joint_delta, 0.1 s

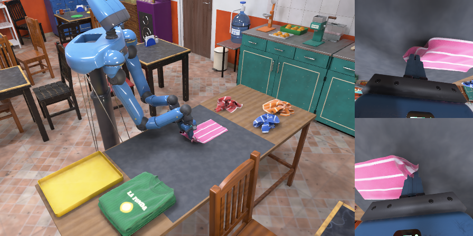R joints 8 15 105 4 -112 -134, 530 -261 860, 14 5 -99, -77 -62 -14, 4. L joints -46 21 93 -1 -91 -6, 472 -188 866, 29 -29 -91, 78 62 5, 2. Torso joints 630. Base. Camera 519 -1696 1981, -4 83 -56, 100 3 -3

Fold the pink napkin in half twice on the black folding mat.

R480520507497499521499 L527512517511471476502 B500500500
